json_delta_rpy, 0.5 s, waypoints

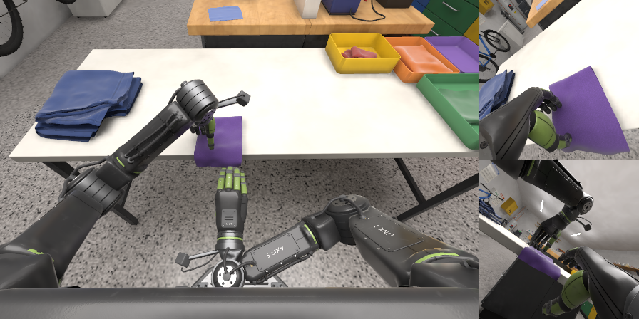R 353 36 -3, 82 -1 -57, 57 0 82, 89, tips 14 -5 124, 21 99 125, 4 99 125, -13 99 122, -28 97 106. L 502 94 36, -11 -3 -99, -95 -29 12, 55, tips 15 -12 124, 21 -82 125, 4 -82 125, -13 -83 122, -27 -83 111. Base. Head 0 55. Camera 94 0 507, 57 0 -82, 0 -100 0

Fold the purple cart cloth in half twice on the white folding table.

{"right": {"position": {"x": 0.0, "y": 0.3, "z": -0.5}, "rotation": {"roll": 0.4, "pitch": 0.3, "yaw": 0.2}, "thumb": {"thumb_x": 0.1, "thumb_y": 0.0, "thumb_z": 0.0}, "index": {"index_x": -0.1, "index_y": -0.1, "index_z": 0.0}, "middle": {"middle_x": 0.1, "middle_y": 0.2, "middle_z": 0.0}, "ring": {"ring_x": 0.0, "ring_y": 0.2, "ring_z": 0.0}, "little": {"little_x": -0.7, "little_y": 2.9, "little_z": -1.5}}, "left": {"position": {"x": -6.1, "y": 10.8, "z": -12.2}, "rotation": {"roll": -0.9, "pitch": 1.9, "yaw": -3.3}, "grip": 0.42, "thumb": {"thumb_x": 0.0, "thumb_y": -6.8, "thumb_z": 0.3}, "index": {"index_x": 0.0, "index_y": 7.8, "index_z": 0.1}, "middle": {"middle_x": 0.0, "middle_y": 7.6, "middle_z": 0.0}, "ring": {"ring_x": 0.0, "ring_y": 10.0, "ring_z": 0.1}, "little": {"little_x": -0.6, "little_y": 8.0, "little_z": -1.5}}, "base": {"forward": 0.3, "left": -0.2, "turn_left": 0.0}, "head": {"pan": -0.4, "tilt": 0.0}}
